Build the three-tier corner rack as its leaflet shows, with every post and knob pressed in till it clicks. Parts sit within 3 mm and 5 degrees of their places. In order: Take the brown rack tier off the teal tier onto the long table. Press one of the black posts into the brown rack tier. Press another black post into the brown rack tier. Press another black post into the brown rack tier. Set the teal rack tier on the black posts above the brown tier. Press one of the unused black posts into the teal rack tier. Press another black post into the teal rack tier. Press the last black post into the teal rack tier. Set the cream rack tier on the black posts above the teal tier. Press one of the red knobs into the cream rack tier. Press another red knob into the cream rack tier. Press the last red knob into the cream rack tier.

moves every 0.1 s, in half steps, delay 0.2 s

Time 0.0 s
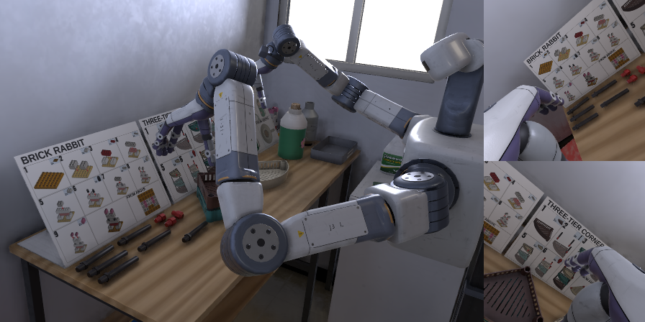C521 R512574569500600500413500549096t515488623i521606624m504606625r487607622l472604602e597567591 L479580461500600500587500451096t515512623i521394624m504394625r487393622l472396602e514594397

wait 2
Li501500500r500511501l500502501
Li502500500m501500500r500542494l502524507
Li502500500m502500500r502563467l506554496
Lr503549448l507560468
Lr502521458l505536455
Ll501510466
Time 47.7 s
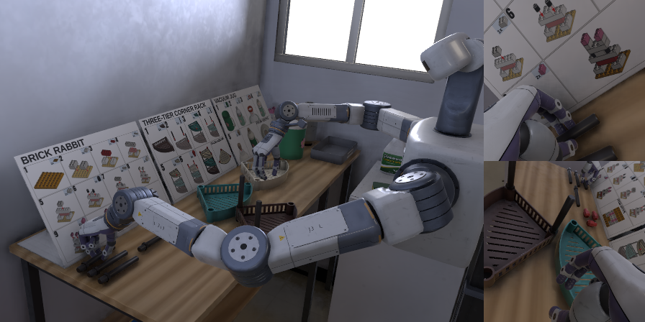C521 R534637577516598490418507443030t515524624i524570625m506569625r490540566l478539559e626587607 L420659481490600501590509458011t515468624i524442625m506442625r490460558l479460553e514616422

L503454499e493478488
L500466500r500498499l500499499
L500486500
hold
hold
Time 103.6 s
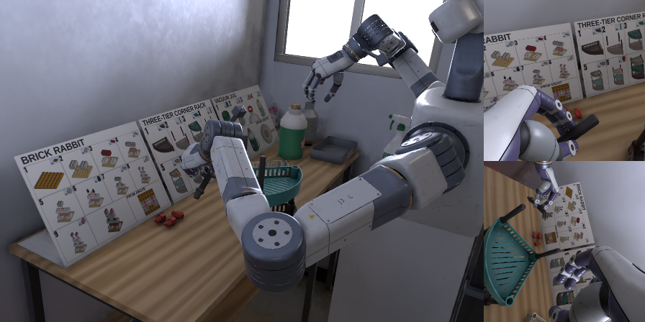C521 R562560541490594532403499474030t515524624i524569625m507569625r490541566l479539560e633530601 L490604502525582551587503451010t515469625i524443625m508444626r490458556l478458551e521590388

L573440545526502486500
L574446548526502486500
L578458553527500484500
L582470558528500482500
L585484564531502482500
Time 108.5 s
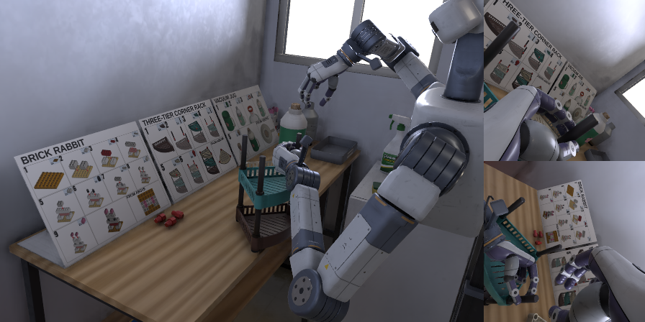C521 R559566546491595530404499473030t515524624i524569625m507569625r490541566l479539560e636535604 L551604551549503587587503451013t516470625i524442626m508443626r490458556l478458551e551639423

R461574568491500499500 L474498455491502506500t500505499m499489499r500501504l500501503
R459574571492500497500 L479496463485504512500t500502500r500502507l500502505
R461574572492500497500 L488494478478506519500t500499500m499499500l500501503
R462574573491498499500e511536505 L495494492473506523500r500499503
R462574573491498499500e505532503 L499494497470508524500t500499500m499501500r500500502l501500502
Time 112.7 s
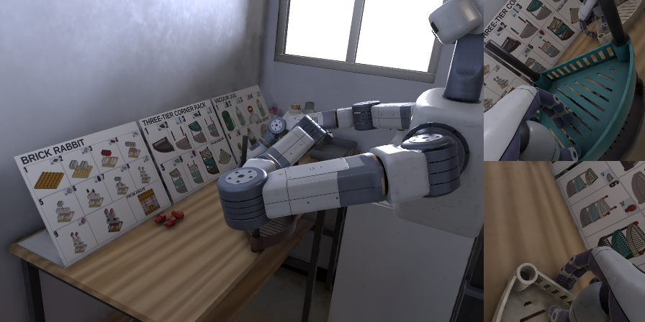C521 R521658616500600499404500472028t515525624i524569625m507568625r490541566l479539560e617587601 L535623518500600500562500421030t515476625i524430626m506431625r490460566l479461559e510586426

Rt500503500i500497500m500496500
Rt500503500i500497500m500496500
Rt499503500i500497500m500496500
Rt499503500i500497500m500496500
Rt500503500i500496500m500496500
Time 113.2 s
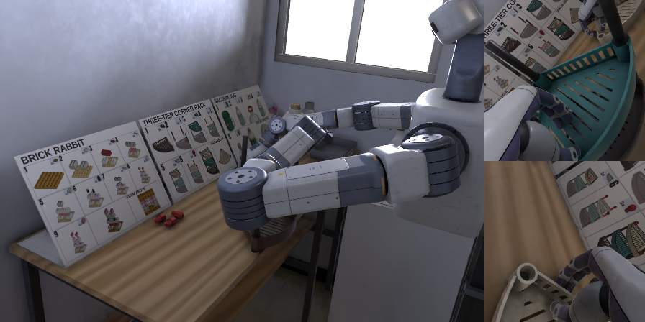C521 R521658616500600499404500472016t516531624i523563625m506561625r490541566l479539560e617587601 L535623518500600500562500421030t515476625i524430626m506431625r490460566l479461559e510586426

Rt500504500i500496500m500496500
Rt500504500i500496500m500496500
Rt500504500i500496500m500496500
Rt500504500i500496500m500496500
Rt500504500i500496500m500501500
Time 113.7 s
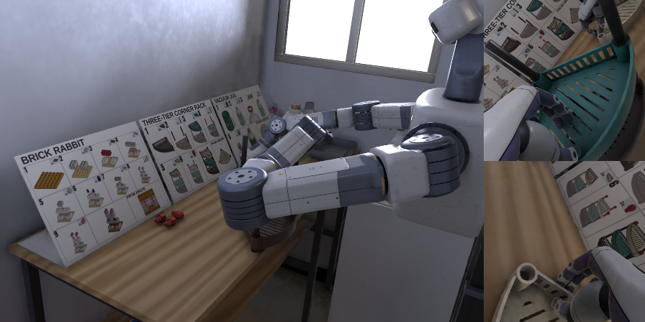C521 R521658616500600499404500472006t515535624i524558625m506556625r490541566l479539560e617587601 L535623518500600500562500421030t515476625i524430626m506431625r490460566l479461559e510586426

Rt500499500i500496500m500501500
Rt501507498i499498499m500495498
Rt502521492i498492496m499489495r500500498l500501498
Rt504533484i497486493m498484492r500500497l501500497
Rt505534481i496484492m498483490r500500497l501501497
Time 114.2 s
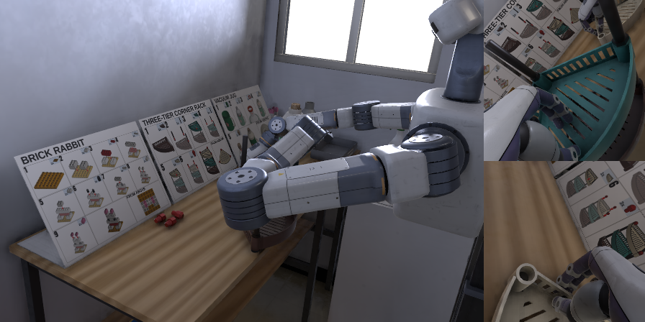C521 R521658616500600499404500472000t515538624i523553625m506553625r490541565l479539560e617586601 L535623518500600500562500421030t515476625i524430626m506431625r490460566l479461559e510586426

R501500498t504534481m497483490r500500497l501501497
R506500487500506500500t504534482i496484492r500500497
R513500473500512500500t505533482i500483492r500500497l500500498
R523500457500516500500m498483490r500500497l500500498
R530500446500520500500
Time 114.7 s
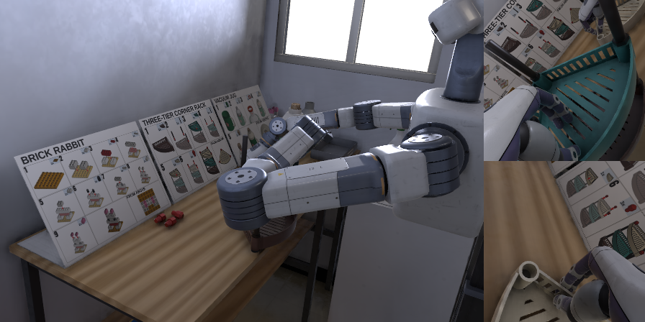C521 R522658614500600500403500475000t515540624i519553624m507552625r490541561l479540555e618586602 L535623518500600500562500421030t515476625i524430626m506431625r490460566l479461559e510586426

R532500435500522500500r500501497l500501498
R532500432500522500500e529468514
R533500433498522499500e527476510
R535502435498522499500t504533482i497484493r499501499l500501499e526488507
R533502438500522500500e523498505
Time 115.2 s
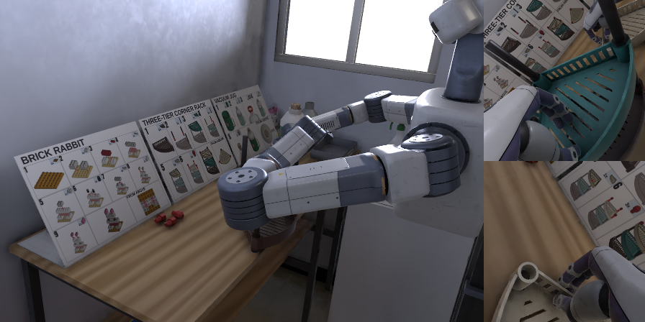C521 R529658599500600500400500493000t515540624i522553625m505553625r490541557l478541552e628579606 L535623518500600500562500421030t515476625i524430626m506431625r490460566l479461559e510586426

R532500442500520500500e522510502
R526500452500514500500i500483491r500501499e521514501
R518500469500510500500e512510500
R508500484
Rt504533482i498484492
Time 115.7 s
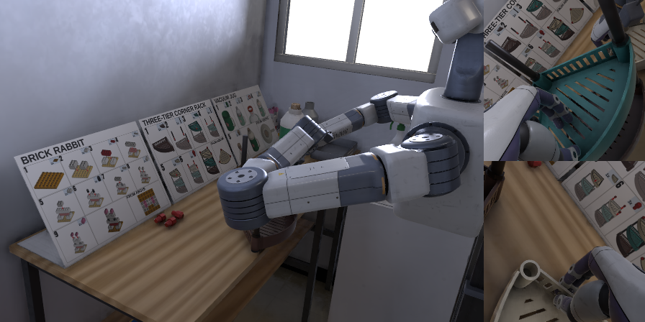C521 R538658584500600500400500509000t515540624i521553625m505552625r490543556l478542551e635580607 L535623518500600500562500421030t515476625i524430626m506431625r490460566l479461559e510586426

R500500500
Ri496485493
Rt501527487i495490495m500487493 L500498500
Rt500509497i499496499m500495498 L501482503
R500498500t502499500i504500500m501501500 L504458505
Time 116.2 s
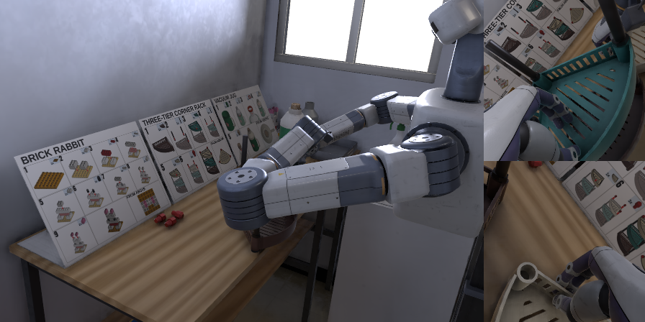C521 R538658583500600500401500510000t515540624i522553625m505552625r490543556l478542551e635580607 L535623518500600500562500421030t515476625i524430626m506431625r490460566l479461559e510586426

R500494500t501497500i502503500m502503500 L506432509
R502486501t501496500i501505500m501505500 L507412512e490446530
R502470501t500486500i501514500m501516500r500498504l501498503 L507398514
R502456501i500513500m501514500r500499503l500499503 L511394516
R502448504498494499500t499492500i499509500r500498506l500498505 L514394519
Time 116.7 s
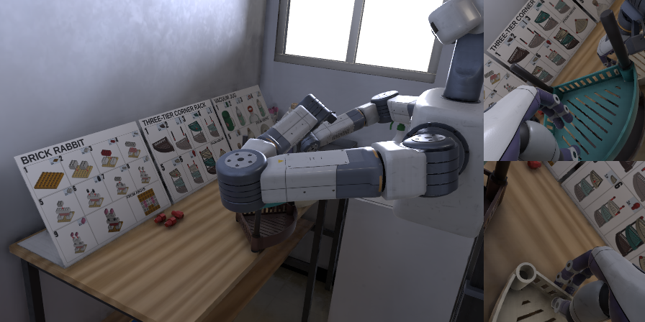C521 R538656583500600500401500510007t516535624i526557625m505557625r490543556l478542551e636579608 L536607520500600500562500421030t515476625i524430626m506431625r490460566l479461559e509579430

R503450509498486499500i498504500m501503500r500499504l500499503 L519400526
R509470515500474500500 L531416548
R512492522500466500500r500500502l501500502 L542438568500502500500e522444588
R513502528500462500500r500500502 L553462584e529450592
R513502528499462502500r500500502 L557482589e534440584
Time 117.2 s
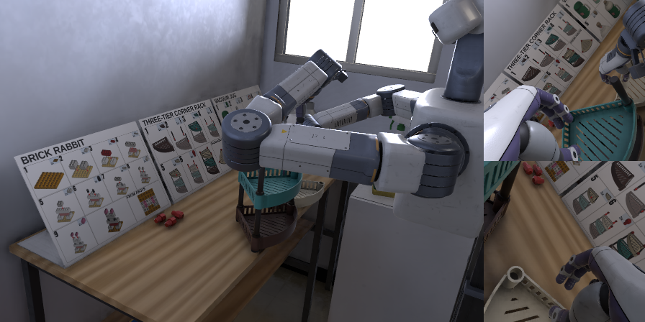C521 R540645585500600500400500496030t515524624i524569625m506569625r490540562l478540557e639574609 L542582529500600500562500421030t515476625i524430626m506431625r490460566l479461559e509564444

R511498526499460502500r500500502l500500502 L559494590e543426578
R513498525500460500500r500500502 L560498588e547442578
R514500523500460500500 L560506588e552468581
R513502525500460500500 L558516587e557466575
R513504525500460500500 L551538580e554456556
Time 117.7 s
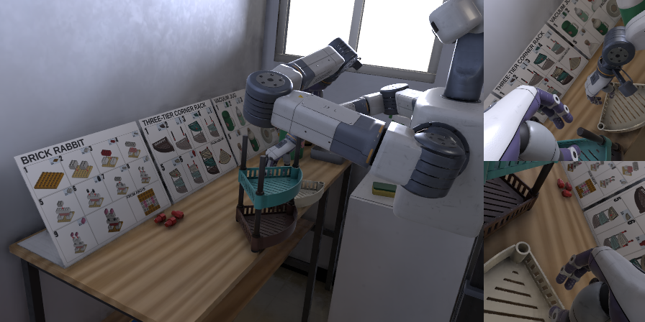C521 R543645591500600500406500465030t515524624i524570625m506569625r490540565l478539559e642572609 L555578550500600499561499421030t515476625i524430626m506431625r490460566l479461559e519548466

R511502524500460500500 L541560569e548472548
R512500522500462500500 L527582546e528510537
R511500524500462500500 L515598529
R510500525501460498500 L506608516
R510500525501460498500 L504612512500502500500e497590519
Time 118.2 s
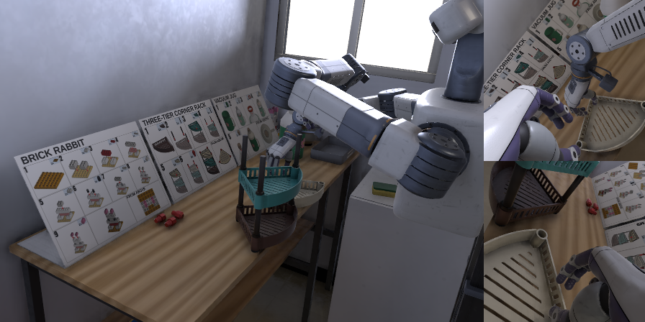C521 R546645599500600499426499432030t515524624i524570625m506569625r490540566l478539560e640576609 L568593570500600499561499421030t516476625i524430626m506431625r490460566l479461559e532542482

R513502525500462500500 L505610510e494622513
R514502523500462500500 L506608509
R513502525500462500500 L508608510e511618505
R513500525500462500500 L508604510e517630496
R511500524501462498500 L506598509e523620494
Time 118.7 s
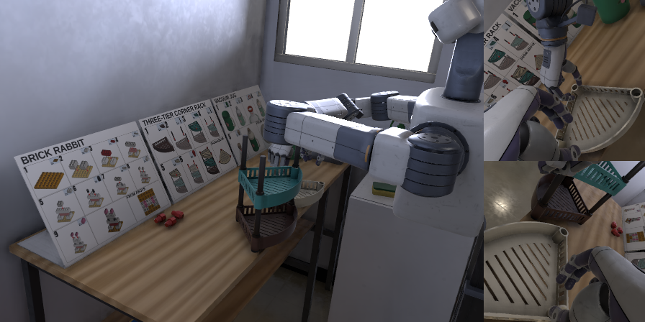C521 R549646605500600500455500411030t515524624i524570625m506569625r490540566l478539560e634578607 L569622573500600499560499420030t515476625i524430626m506431625r490460566l479461559e533565487

R510498521501464498500 L503586507e521588490
R508500517501472498500 L502568504e518566490
R507500512500482500500 L500550500e515554488
R503500507500490500500 L500526500e508532491
hold
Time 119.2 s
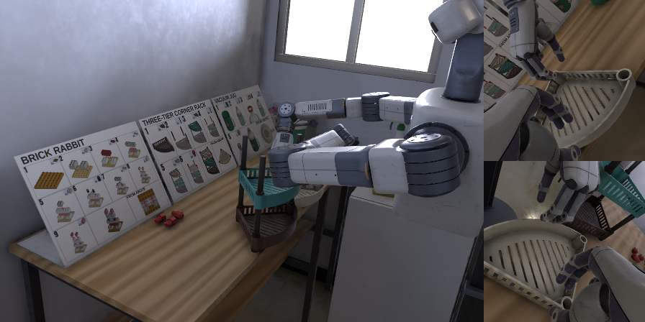C521 R552646611500600500484500401030t515524624i524570625m506569625r490540566l478539560e625579605 L571644575500600499560499420030t516476625i524430626m506431625r490460566l479461559e538592486

L500500500
hold
R500502500 L500502500
R501516498 L502514501503500499500
R503530495501502498500 L503528499e508530488
R503538495 L501538498e514544485
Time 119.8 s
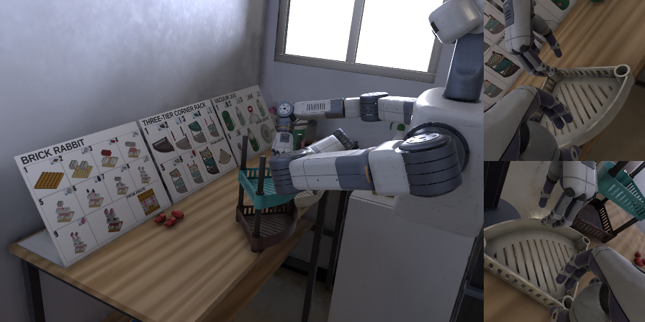C521 R552646611500600500487500401030t515524624i524570625m506569625r490540566l478539560e623579605 L571647575500600499560500420030t515476625i524430626m506431625r490460566l479461559e539596485

R501538498 L499540497e512536489
R500538500 L501538498
R500534500 L501532498
R500520500 L502520501
L500508500
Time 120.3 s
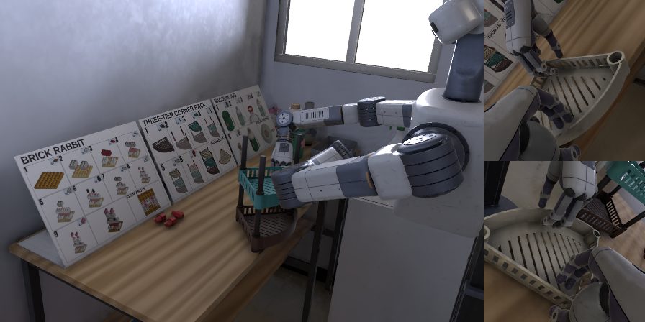C521 R553656610501600500486500401030t515524624i524570625m506569625r490540566l478539560e622584604 L571656574500600500560500420030t516476625i524430626m506431625r490460566l479461559e542604483

hold
hold
Rt500505500i499497500m500495500 Lt499494500i500506500m500505500
hold
Rt500505500i500497501m500495500 Lt500494500i500506500m500505500
Rt500504500i500497501m500495500 Lt500495500i500506500m500505500
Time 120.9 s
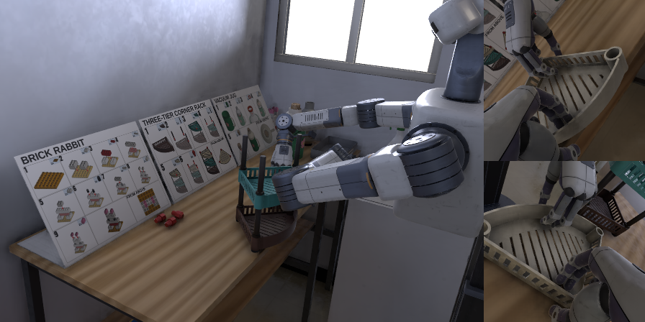C521 R553657610501600500486500401026t515527624i524568625m506567625r490540566l478539560e622585603 L571658574500600500560500420025t515473625i524434626m506433625r490460566l479461559e542605482

Rt500504500i500496500m500495500 Lt500495500i500506500m500505500
Rt500504500i500494500m500495500 Lt500494500i500506500m500505500
Rt500504500i500494500m500495500 Lt500494500i500506500m500505500
Rt500504500i500494500m500495500 Lt500494500i500507500m500505500
Rt500504500i500494500m500495500 Lt500494500i499501500m500505500
